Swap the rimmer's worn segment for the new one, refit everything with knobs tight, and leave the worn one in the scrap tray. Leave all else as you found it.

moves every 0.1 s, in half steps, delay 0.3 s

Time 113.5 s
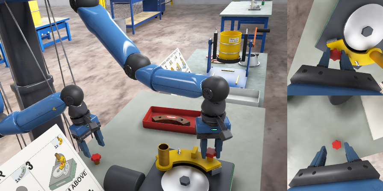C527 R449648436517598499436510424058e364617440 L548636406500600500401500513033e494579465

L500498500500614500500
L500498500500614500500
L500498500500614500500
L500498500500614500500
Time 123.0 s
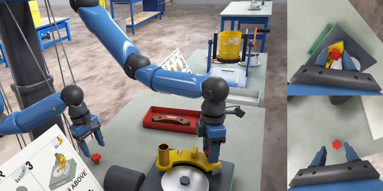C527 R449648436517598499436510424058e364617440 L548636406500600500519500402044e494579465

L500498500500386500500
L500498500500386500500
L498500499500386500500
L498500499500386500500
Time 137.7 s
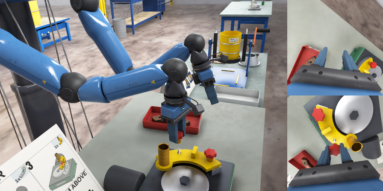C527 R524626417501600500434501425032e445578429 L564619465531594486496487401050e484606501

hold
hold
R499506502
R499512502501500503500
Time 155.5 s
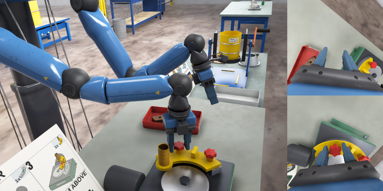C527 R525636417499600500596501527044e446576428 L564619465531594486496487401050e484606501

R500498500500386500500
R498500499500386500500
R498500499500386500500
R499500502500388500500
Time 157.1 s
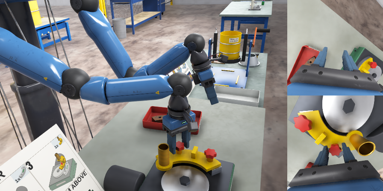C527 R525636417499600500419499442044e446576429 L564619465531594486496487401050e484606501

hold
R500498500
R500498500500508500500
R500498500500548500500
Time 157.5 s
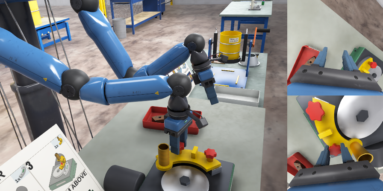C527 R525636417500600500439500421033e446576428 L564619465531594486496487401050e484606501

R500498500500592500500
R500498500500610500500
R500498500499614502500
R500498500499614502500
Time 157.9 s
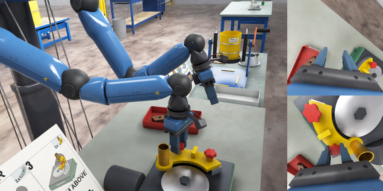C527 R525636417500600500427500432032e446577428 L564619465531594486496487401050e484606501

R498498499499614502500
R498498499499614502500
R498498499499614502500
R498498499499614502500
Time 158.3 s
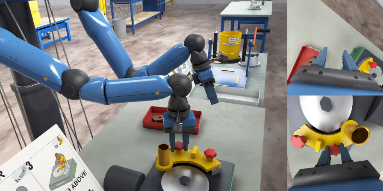C527 R525636417500600501400500499032e446576428 L564619465531594486496487401050e484606501

R497498501499614502500
R497498501499614502500
R497498501499614502500
R496498500499614502500
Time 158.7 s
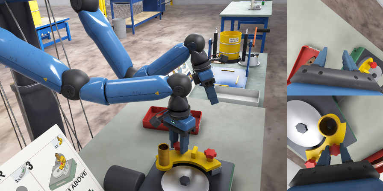C527 R525636417500600500435500576032e446577428 L564619465531594486496487401050e484606501

R496498500501614503500
R497498503501614503500
R497498503501614503500
R497498503501614503500
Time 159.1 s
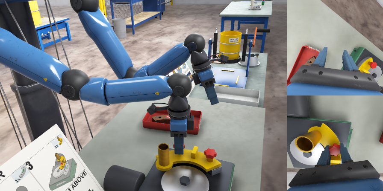C527 R525637417501600500527500596032e446577428 L564619465531594486496487401050e484606501

R497498503501614503500
R497500503501614503500
R499500504501614503500
R499500504502614501500
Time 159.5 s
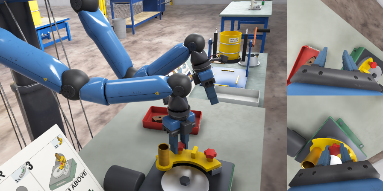C527 R525637417500600500591500541032e446577429 L564619465531594486496487401050e484606501

R499500504502614501500
R499500504502616501500
R499500504502606501514
R499498502502566501512
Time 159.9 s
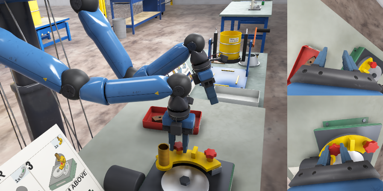C527 R525637417500600500590500457032e446577428 L564619465531594486495487401050e484606501

hold
hold
hold
R500500500500500500500
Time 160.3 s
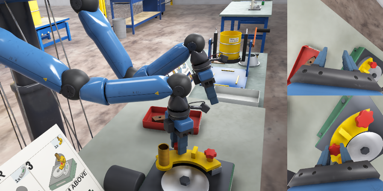C527 R525637417500600500539500408032e446577429 L564619465531594486496487401050e484606501

hold
hold
hold
R499498502500452500500
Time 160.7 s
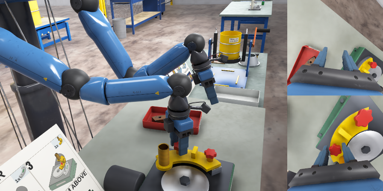C527 R525637417500600500538500408044e446576428 L564619465531594486496487401050e484606501

R499500502500404500500
R500500500500388500500
R498500499502386501500
R500498500502384501500
R500498500500386500500
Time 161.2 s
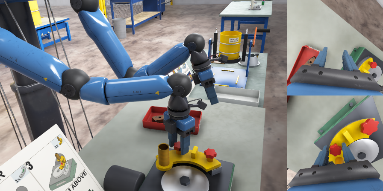C527 R525637417500600500568500427044e446576429 L564619465531594486496487401050e484606501

R500500500501386498500
R498500499500386500500
R498498499500386500500
R499498502502386501500
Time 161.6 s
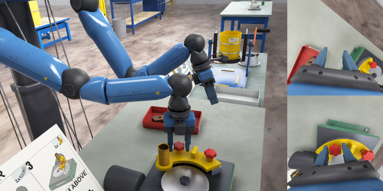C527 R525636417499600500600501505044e446576429 L564619465531594486496487401050e484606501

R500500500502386501500
R500500500500386500500
R500500500500386500500
R499500502500386500500
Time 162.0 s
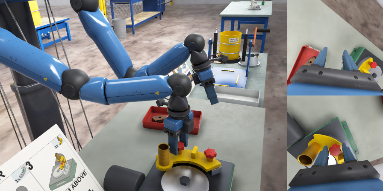C527 R525637417499600500560500580044e446576428 L564619465531594486496487401050e484606501

R500498500501386498500
R500500500501386498500
R498500499500386500500
R497500501500386500500
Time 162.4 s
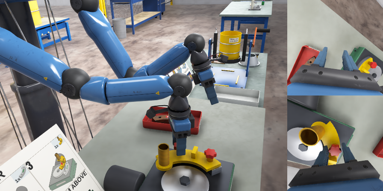C527 R525637417499600500478500597044e446576428 L564619465531594486496487401050e484606501

R500498500500386500500
R500498500500386500500
R500498500500386500500
R500500500500386500500
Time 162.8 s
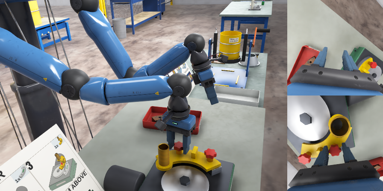C527 R525637417500600500411500545044e446577428 L564619465531594486496487401050e484606501

R500500500500386500500
R499500502500394500478
R499498502502434501500
hold
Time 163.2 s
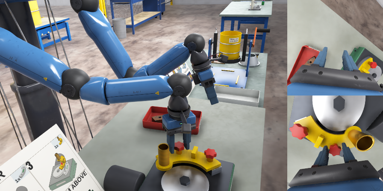C527 R525637417499600500408500461044e446576428 L564619465531594486496487401050e484606501

hold
hold
R500500500
R500500500501508498500
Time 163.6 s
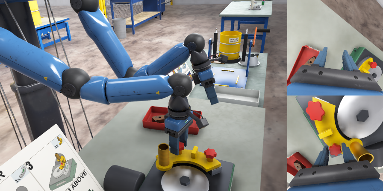C527 R525636417499600500439500421036e446576428 L564619465531594486496487401050e484606501

R500500500499548497500
R500500500498590499500
R500500500498608499500
R500500500498612499500
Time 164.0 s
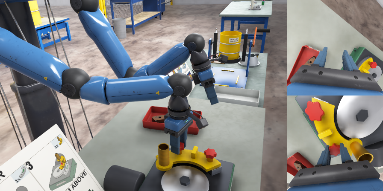C527 R525636417499600500437500422032e446576428 L564619465531594486496487401050e484606501

R500500500498612499500
R498500499497612501500
R498500499497612501500
R498500499497612501500
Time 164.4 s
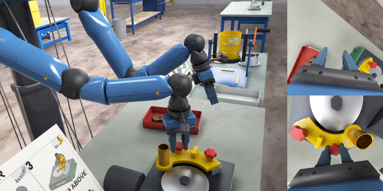C527 R525636417500600501401500487032e446576428 L564619465531594486496487401050e484606501

R498500499497612501500
R498500499499612504500
R496500500499612504500
R496500500499612502500
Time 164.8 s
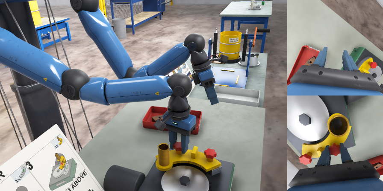C527 R525637417500600501425500566032e446577428 L564619465531594486496487401050e484606501

R496500500499612502500
R496500500499612504500
R497500503499612504500
R497500503501612503500
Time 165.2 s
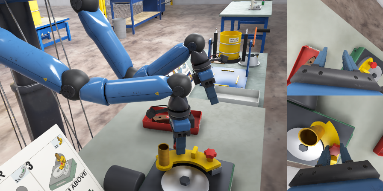C527 R525637417501600501501499600032e445577428 L564619465531594486496487401050e484606501

R497500503501612503500
R497500503501612503500
R497500503501612503500
R497500503501612503500
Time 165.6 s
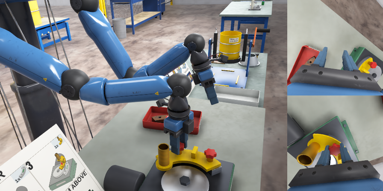C527 R525637417501600500576499565032e446577428 L564619465531594486495487401050e484606501

R499500504501612503500
R499500504501608503500
R499500504502594501500
R499500504502578501500
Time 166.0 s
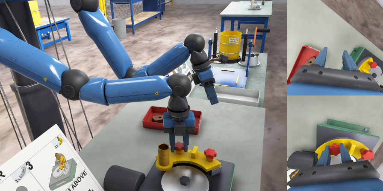C527 R525637417500600500599500484032e446577428 L564619465531594486496487401050e484606501

R499500504502572501500
R499500502502568501500
R499500502502546501500
hold
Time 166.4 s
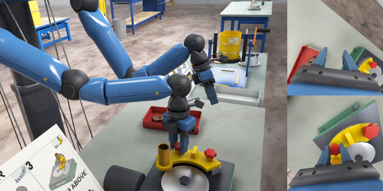C527 R525637417500600500566500425032e446577429 L564619465531594486496487401050e484606501

R499500502500510500500
hold
R499500502500508500517
hold
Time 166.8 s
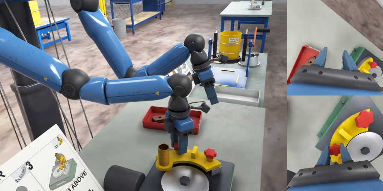C527 R525637417500600500541500409033e446576428 L564619465531594486496487401050e484606501

hold
hold
hold
hold
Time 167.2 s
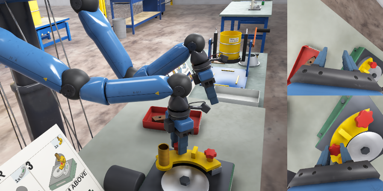C527 R525637417500600500541500409033e446576429 L564619465531594486496487401050e484606501

R500498500
R500486500
R501472498
R508454484498502495500
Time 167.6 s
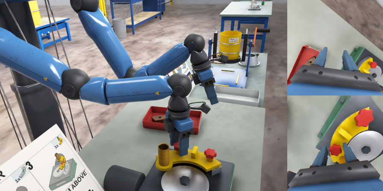C527 R525637417500600500538500408050e446576429 L564619465531594486496487401050e484606501

R519438467496504488500
R529434451496506481500
R536436439494510476500
R542442430493510474500
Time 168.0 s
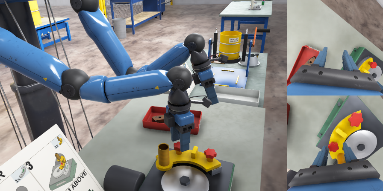C527 R526629415503600499537498407050e446576428 L564619465531594486496486401050e484606501

R543448426494510472500
R542456428494510472500
R541462432494510472500
R530472449495508479500
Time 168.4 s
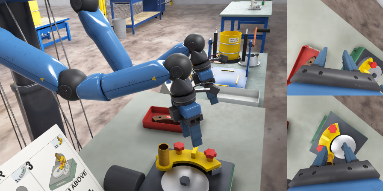C527 R535616401521598494529488405050e446574423 L564619465531594486496487401050e484606501

R518484468497504486500
R509494486
R501498496
hold
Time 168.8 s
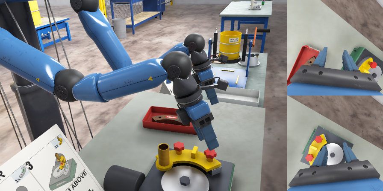C527 R542608388537592489520480404050e446572417 L564619465531594486496487401050e484606501

hold
hold
hold
hold
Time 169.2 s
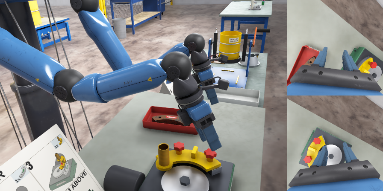C527 R543608387538592488520479404050e446572417 L564619465531594486496487401050e484606501

hold
hold
hold
hold
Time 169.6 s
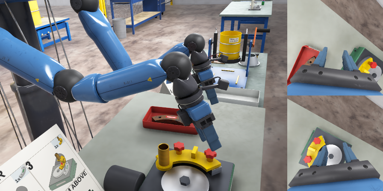C527 R543608387538592488520479404050e446572417 L564619465531594486496487401050e484606501

hold
hold
hold
hold
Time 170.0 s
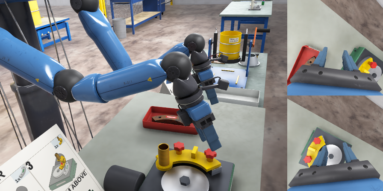C527 R543608387538592488520479404050e446572417 L564619465531594486496487401050e484606501

done
